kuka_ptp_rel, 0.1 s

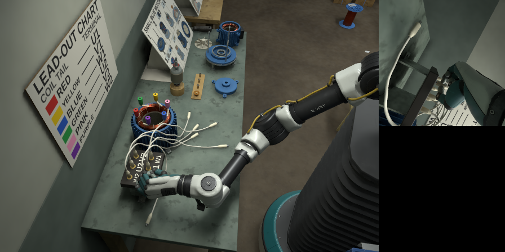R joints 10 40 70 -46 -63 13, 396 -707 127, -40 -90 -18, 91 -41 2, 0, tips 18 34 106, 19 55 108, 7 45 62, -11 43 56, -22 42 51. Torso joints 337. Base. Camera 749 -373 911, -58 -28 -77, -44 90 0

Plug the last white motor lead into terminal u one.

PTP_REL {A1 0.15, A2 -0.23, A3 -0.53, A4 -0.59, A5 0.24, A6 -0.04}
GRIP(0.0)
SET_thumb({thumb_x 0.3, thumb_y 2.1, thumb_z -1.1})
SET_index({index_x 1.0, index_y -2.0, index_z -1.9})
